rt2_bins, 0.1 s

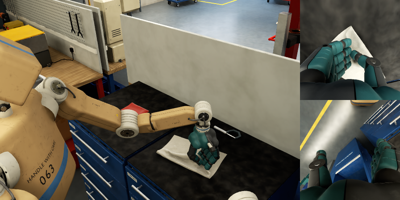R 660 -242 179, 0 0 -100, 0 100 0, 156, tips 0 -96 181, 43 93 184, 14 93 184, -14 93 184, -43 93 184. L 619 366 41, 1 0 -100, -94 -33 -1, 0, tips 0 13 180, 43 -6 183, 14 -6 183, -14 -6 183, -43 -6 183. Camera 522 -673 1001, -10 85 -52, 99 7 -7

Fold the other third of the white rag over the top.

0 128 128 128 128 128 128 0 128 128 128 128 128 128 128 128 128 128 128 128 128 128 128 128 128 126 128 128 128 255 128 128 128 128 128 128 128 128 128 128 128 128 128 128 128
